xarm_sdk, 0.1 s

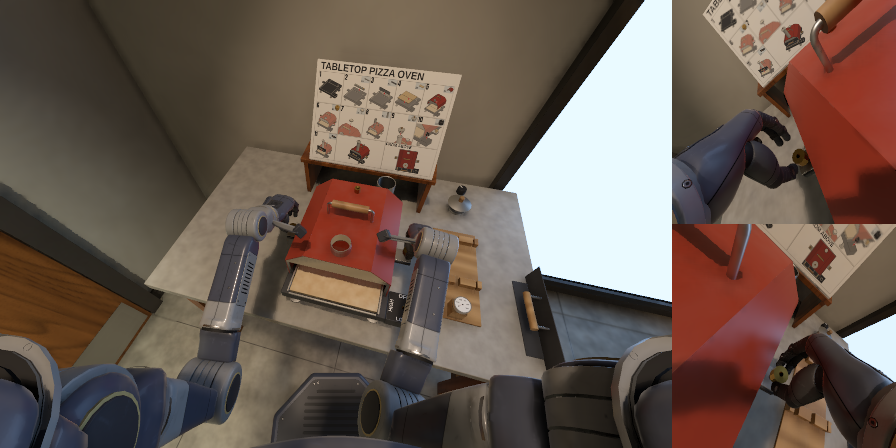R 485 -211 122, -1 0 -100, 97 -25 0, 18, tips 17 30 124, 23 65 126, 6 62 125, -10 43 56, -22 42 51. L 572 140 150, 21 -2 -98, -95 25 -21, 36, tips 15 -21 124, 24 -73 126, 6 -72 126, -10 -40 66, -21 -39 59. Base. Head 0 53. Camera 107 0 762, 59 0 -80, 0 -100 0
right.set_servo_cartesian([484.5, -210.6, 121.5, -179.8, 0.3, 75.5])
right.set_gripper_position(163)
right.move_thumb(16.8, 30.0, 124.1)
right.move_index(23.4, 65.1, 125.9)
right.move_middle(6.1, 61.8, 125.3)
right.move_ring(-10.0, 42.9, 56.0)
right.move_little(-21.8, 41.5, 51.0)
left.set_servo_cartesian([571.8, 139.6, 150.0, -168.0, 2.2, -104.3])
left.set_gripper_position(323)
left.move_thumb(15.1, -20.9, 124.3)
left.move_index(23.6, -72.6, 125.5)
left.move_middle(6.1, -72.1, 125.6)
left.move_ring(-9.8, -40.0, 66.0)
left.move_little(-21.1, -38.7, 59.2)
base.move(0.0, 0.0, 0.0)
head.move(0.1, 53.4)

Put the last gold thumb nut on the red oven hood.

right.set_servo_cartesian([483.1, -211.1, 130.5, -179.6, 0.3, 75.5])
right.set_gripper_position(29)
right.move_thumb(18.8, 58.0, 112.0)
right.move_index(20.5, 44.3, 118.5)
right.move_middle(6.1, 49.8, 119.3)
right.move_ring(-10.1, 43.1, 55.8)
right.move_little(-21.5, 41.5, 51.0)
left.set_servo_cartesian([571.6, 139.9, 150.0, -168.0, 2.2, -104.3])
left.move_thumb(14.9, -21.0, 124.3)
left.move_index(23.5, -73.5, 125.6)
left.move_middle(6.0, -72.2, 125.6)
left.move_little(-20.9, -38.8, 59.3)
base.move(0.2, 0.1, 0.0)
head.move(0.1, 53.3)
